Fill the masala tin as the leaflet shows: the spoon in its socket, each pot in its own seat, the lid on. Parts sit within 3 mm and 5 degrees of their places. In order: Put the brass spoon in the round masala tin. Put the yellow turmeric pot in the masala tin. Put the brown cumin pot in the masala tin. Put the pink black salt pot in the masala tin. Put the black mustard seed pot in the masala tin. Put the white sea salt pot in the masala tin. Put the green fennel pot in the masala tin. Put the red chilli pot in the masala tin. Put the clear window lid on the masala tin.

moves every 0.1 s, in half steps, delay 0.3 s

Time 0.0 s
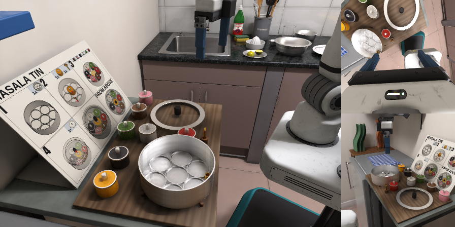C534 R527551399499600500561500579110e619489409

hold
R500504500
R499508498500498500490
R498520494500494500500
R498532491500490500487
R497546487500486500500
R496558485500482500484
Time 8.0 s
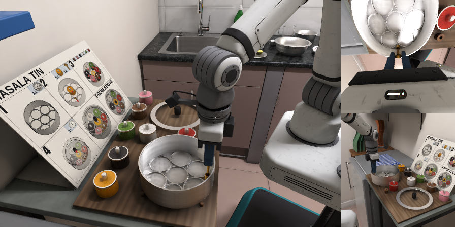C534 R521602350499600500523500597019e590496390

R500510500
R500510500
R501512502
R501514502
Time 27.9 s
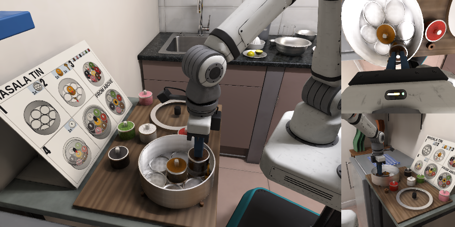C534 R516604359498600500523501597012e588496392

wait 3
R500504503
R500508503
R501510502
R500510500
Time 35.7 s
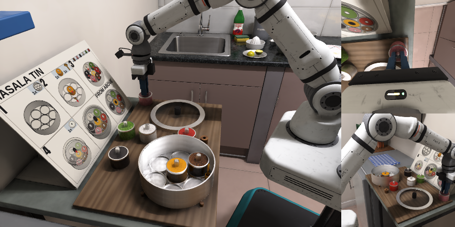C534 R472610451499600500523500597012e556516427

R500442500
R500422500
R502412496
R507414481
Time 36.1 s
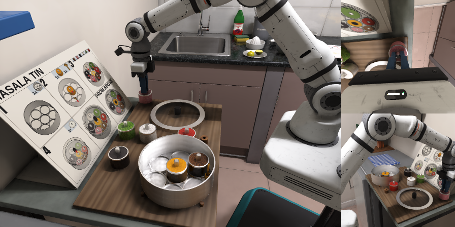C534 R472606451499600500523500597012e557515427

R514428460
R525456433
R534484412
R539498400
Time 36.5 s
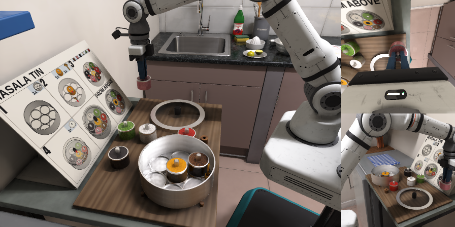C534 R472590449499600500523500597012e561511425

R538498398
R536496400
R536498402
R536498402
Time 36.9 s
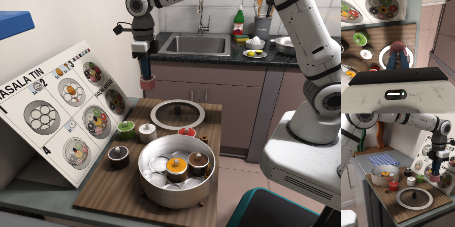C534 R478585434499600500523500597012e568505418

R536498402
R537498401
R537500401
R536498400
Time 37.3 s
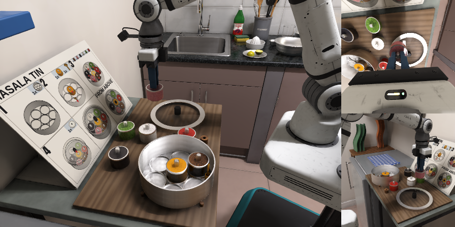C534 R486584414499600500523500597012e576500410

R534498397
R534498397
R536500400
R536500402
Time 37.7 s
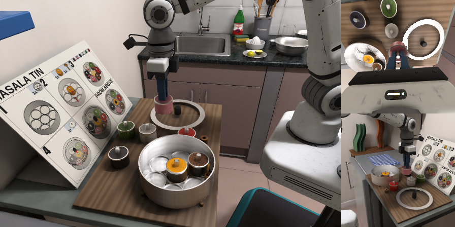C534 R494584394499600500523500597012e582497404

R534500404
R535500401
R536500400
R537498401
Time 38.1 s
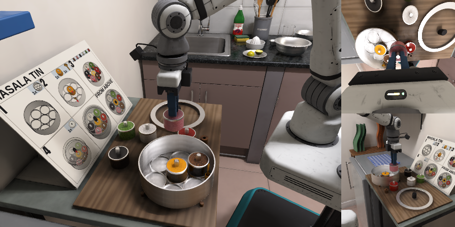C534 R501584374499600500523500597012e586496398

R537500410
R527516433
R515534459
R506546482
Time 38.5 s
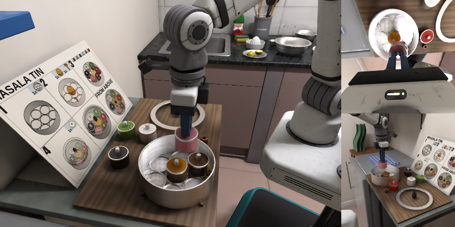C534 R508584354499600500523500597012e588496392

R502544493
R502542499
R498542501
R498542501
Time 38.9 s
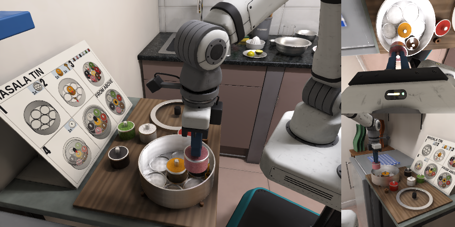C534 R512590344499600500523500597012e587497388

R500538500
R503532500
R503528500
R500520500
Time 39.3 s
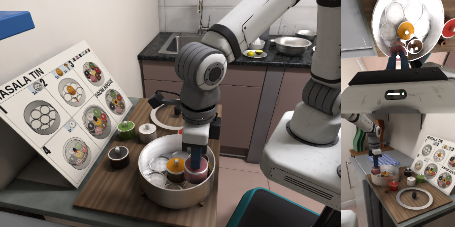C534 R512599344499600500523500597012e584499386

R500516500
R500508500
hold
hold
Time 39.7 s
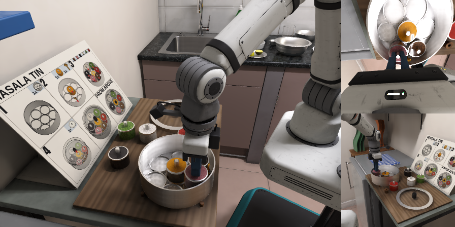C534 R513605344499600500523500597012e582500385

R500504500
R500508497
R500512497
R500512500
R501510502
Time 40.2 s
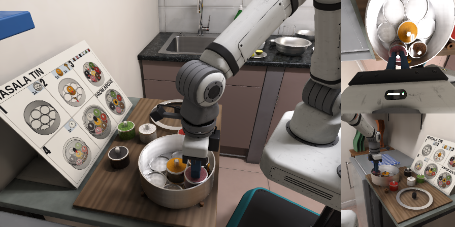C534 R513606344499600500523500597012e582500385

R501508502
R500504500
hold
hold
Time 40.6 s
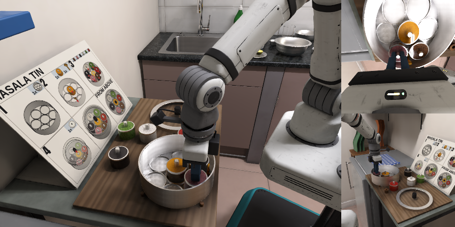C534 R513609344499600500523500597012e581501384

R500502500500500500516
hold
hold
hold
hold
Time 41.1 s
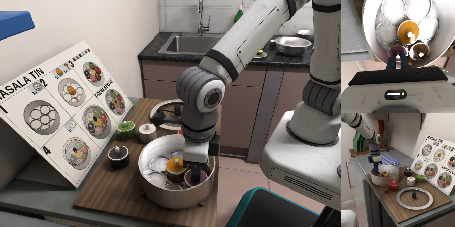C534 R513609344499600500523500597012e581501384

hold
R500494500
R500488500
R502478499
R500468497
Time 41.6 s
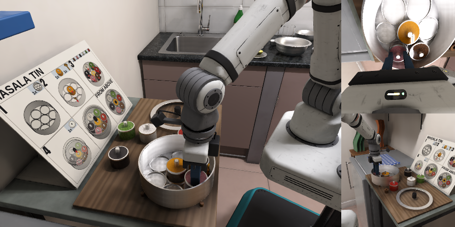C534 R513609344499600500523500597028e581501384

R499466498
R499472498
R500482500
hold
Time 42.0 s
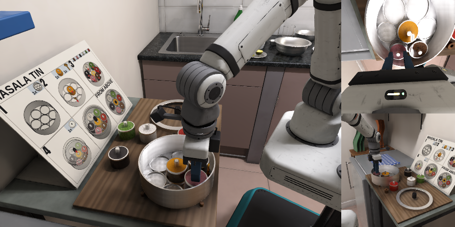C534 R513605344499600500523500597028e582500385

hold
hold
R500492500
R498484501
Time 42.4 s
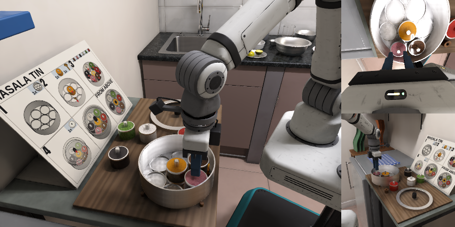C534 R513601344499600500523501597028e584499386

R487472506
R473468512
R450476524
R429490533500500500503
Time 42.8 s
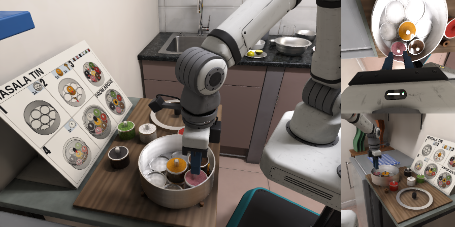C534 R513599344499600500523500597028e584499386

R414498540
R409498544
R411498546
R411502546
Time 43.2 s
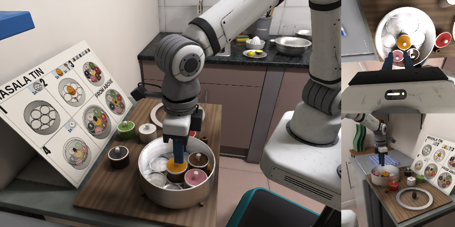C534 R501595349499600500523501597028e580501387

R409504544
R408502543501500502503
R409502544
R414506543
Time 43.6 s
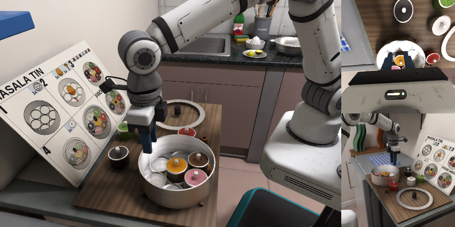C534 R483595357499600500523501597031e568507388

R433524535
R454542523
R478552511
R491548502
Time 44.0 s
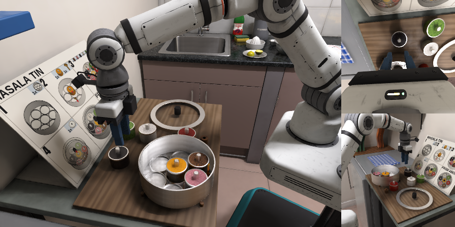C534 R465596366499600500523500597034e555517389

R500538500
R503528500
R501520502
R500516500
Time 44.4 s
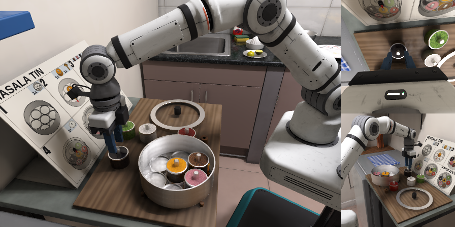C534 R461606368499600500523500597034e548523389

R500510500
hold
hold
R500498500500500500492
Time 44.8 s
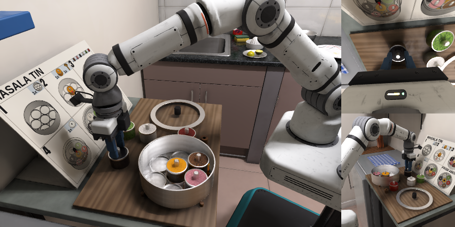C534 R461610368499600500523500597034e548524389

hold
hold
R502500499500500500492
hold
R500500500500500500492
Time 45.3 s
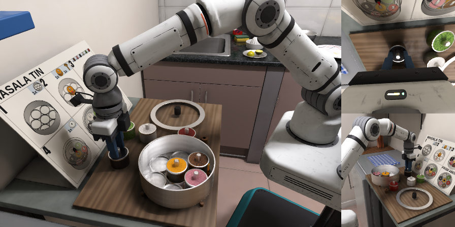C534 R461610368499600500523500597026e548524389

hold
R500500500500500500495
hold
R500500500500500500495
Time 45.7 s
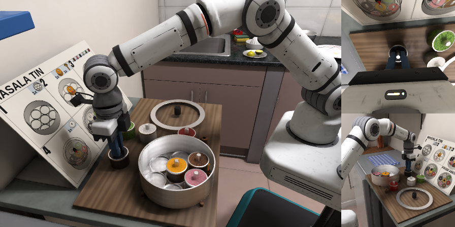C534 R461610368499600500523500597013e548524389

hold
hold
R502492499
R503480500
R503462500
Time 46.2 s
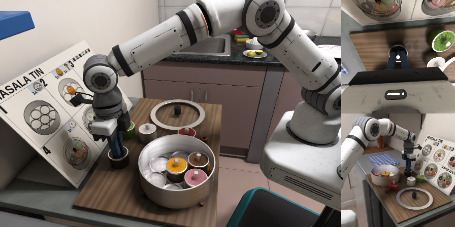C534 R461610368499600500523500597012e548524389

R501446502
R500430500
R502416496
R511412488
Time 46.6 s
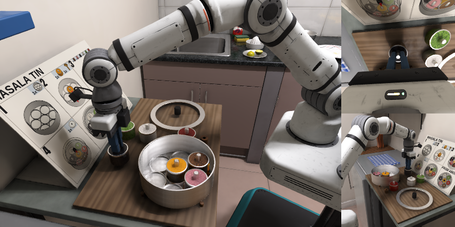C534 R461605368499600500523500597012e549523389

R525420480
R548448460
R569478445
R583496434
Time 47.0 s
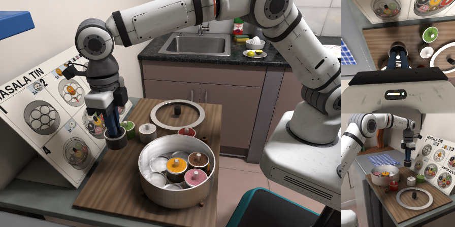C534 R463589366499600500523500597012e551520390

R586496434
R584498432
R580498433
R577500436
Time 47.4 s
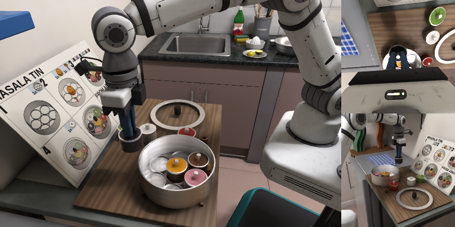C534 R476585356498600500523500597012e561512387

R572502443
R553518461
R529536478
R510546494
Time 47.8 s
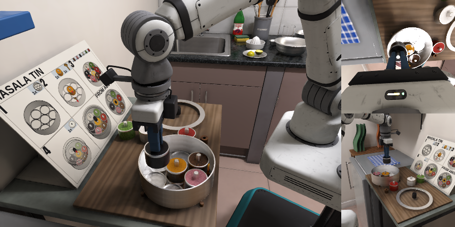C534 R493585343498600500523500597012e572505384

R504544499
R503540500
R500538500
R497540500
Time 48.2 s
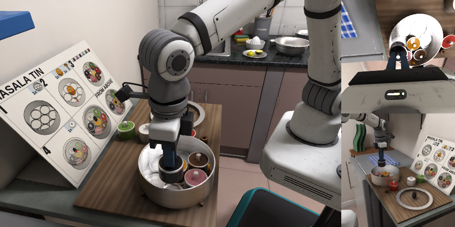C534 R498592339499600500523500597012e576504382

R500538500
R498534501
R500526503
R500520503
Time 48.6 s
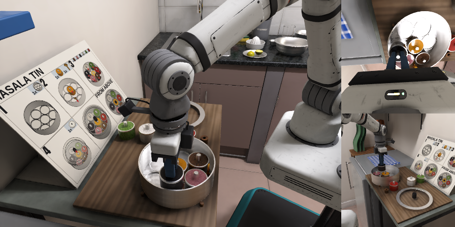C534 R498600339499600500523500597012e574505381

R501516502
hold
hold
hold
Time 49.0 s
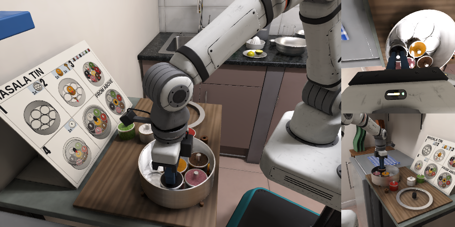C534 R498605339499600500523500597012e572507380

R502504499
R502508499
R502512499
R500510500
R500512500
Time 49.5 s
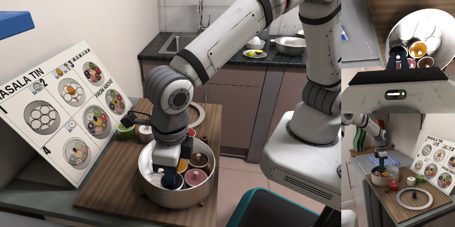C534 R498606339499600500523500597012e572507380

R501510502
R501506502
hold
hold
